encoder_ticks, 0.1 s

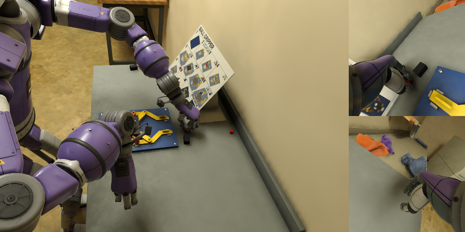R joints 72 72 -74 130 47 -113 144, 341 -361 929, 0 0 -100, 2 -100 0, 28, tips 15 25 124, 24 68 125, 6 69 125, -10 40 66. L joints 101 7 -115 65 60 -34 53, 596 -66 857, 0 0 -100, -87 49 0, 8, tips 15 -34 124, 24 -57 126, 6 -57 125, -10 -41 60. Torso joints 476. Base. Camera 343 -684 1575, 21 68 -70, 97 -20 10
2869,2868,1209,3525,2588,765,3684,28,15,25,124,24,68,125,6,69,125,-10,40,66,3201,2126,736,2786,2730,1666,2651,8,15,-34,124,24,-57,126,6,-57,125,-10,-41,60,476,0,0,2048

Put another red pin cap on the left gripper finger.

2870,2869,1209,3525,2588,765,3684,28,14,25,124,24,67,125,6,69,125,-10,40,65,3201,2127,736,2787,2730,1666,2652,0,16,-45,121,23,-50,124,5,-52,123,-10,-42,57,476,0,0,2048
